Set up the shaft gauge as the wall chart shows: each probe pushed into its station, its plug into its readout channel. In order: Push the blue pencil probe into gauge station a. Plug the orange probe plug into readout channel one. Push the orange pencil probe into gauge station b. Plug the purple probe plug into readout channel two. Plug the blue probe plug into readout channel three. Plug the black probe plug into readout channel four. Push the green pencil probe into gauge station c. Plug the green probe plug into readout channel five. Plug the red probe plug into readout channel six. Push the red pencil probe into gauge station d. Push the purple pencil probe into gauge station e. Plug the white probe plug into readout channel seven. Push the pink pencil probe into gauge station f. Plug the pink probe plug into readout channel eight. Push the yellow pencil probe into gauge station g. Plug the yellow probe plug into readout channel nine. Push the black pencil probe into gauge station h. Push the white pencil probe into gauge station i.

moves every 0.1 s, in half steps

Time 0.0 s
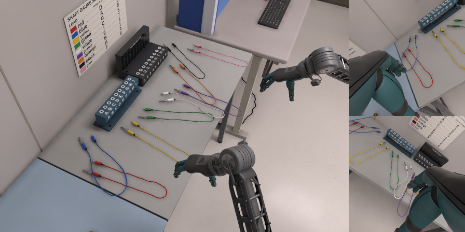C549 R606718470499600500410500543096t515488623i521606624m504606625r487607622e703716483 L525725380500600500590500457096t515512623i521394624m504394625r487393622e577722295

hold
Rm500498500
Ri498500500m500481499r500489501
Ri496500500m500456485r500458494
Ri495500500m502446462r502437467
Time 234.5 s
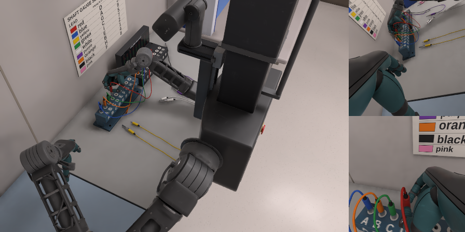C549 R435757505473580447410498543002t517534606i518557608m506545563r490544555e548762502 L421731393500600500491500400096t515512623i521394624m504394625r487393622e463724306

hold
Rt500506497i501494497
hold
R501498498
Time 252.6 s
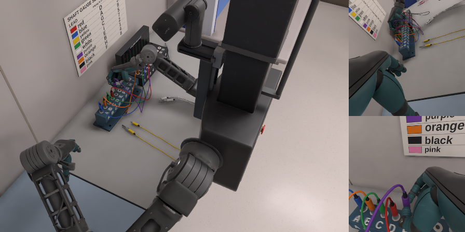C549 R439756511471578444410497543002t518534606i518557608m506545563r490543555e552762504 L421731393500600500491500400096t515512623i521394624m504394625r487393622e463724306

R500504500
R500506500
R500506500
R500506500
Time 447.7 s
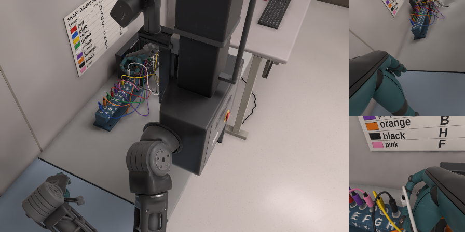C549 R452759537472577443410499543001t518534606i525556608m506545562r490544555e563758522 L424731361500600500525500403096t515512623i521394624m504394625r487393622e488737305

hold
hold
R497498501t502514493
R498502499t502516491i494488492
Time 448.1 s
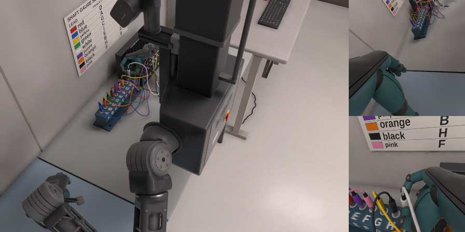C549 R452759538472577443410499543001t518534606i527555608m506545562r490544555e563758522 L424731361500600500525500403096t515512623i521394624m504394625r487393622e488737305

R500508500i495487491
R500512500t502516491i497486490
R502514501i501484489
R503516499
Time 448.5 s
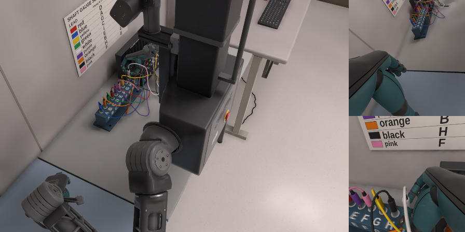C549 R451760538471577443410498543002t518534607i519557608m506545562r490544555e564758521 L423731361500600500525500403096t515512623i521394624m504394625r487393622e488737305

R501518498
R501520498
R501522496
R501522496
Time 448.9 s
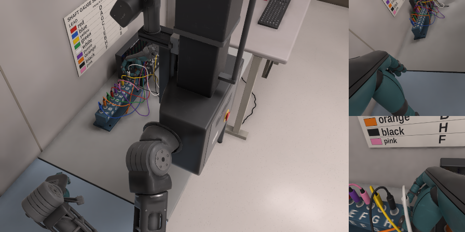C549 R451762538471577443410498543002t518534607i519557608m506545562r490544555e564758520 L423731361500600500525500403096t515512623i521394624m504394625r487393622e488737305

R501520496
R501520496500500500500
R501520496
R501520496498500499500
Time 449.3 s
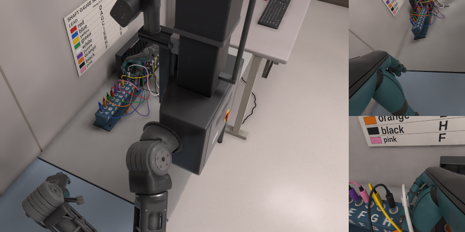C549 R452763538470577444410497543002t519534606i519557608m506545562r490544555e565759519 L423731361500600500525500403096t515512623i521394624m504394625r487393622e488737305

hold
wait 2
R500516496t500517491
Rt499512494i501489493m500499503r500499503
Rt498502499i499500498m500498507r500499505
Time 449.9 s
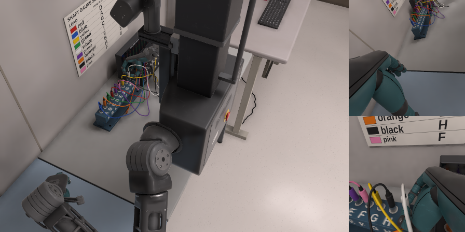C549 R452764538471577443410497543002t519534606i518557608m506544564r490543557e565759519 L423731361500600500525500403096t515512623i521394624m504394625r487393622e488737305

Rt498495500i499508500m500499506r500497508
R500510496i499509500m500500504r500499506
Rt499493501i499509501m500500502r500499505
Rt500497501i500503500m500500505r500499503
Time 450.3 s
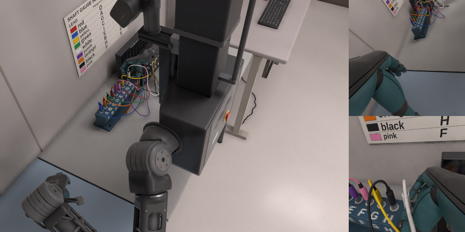C549 R451765537471577443410498543011t518529606i517566607m506544570r490541564e565759519 L423731361500600500525500403096t515512623i521394624m504394625r487393622e488737305

Rr500499502
R501498503i500499500
R506488513
R514474525
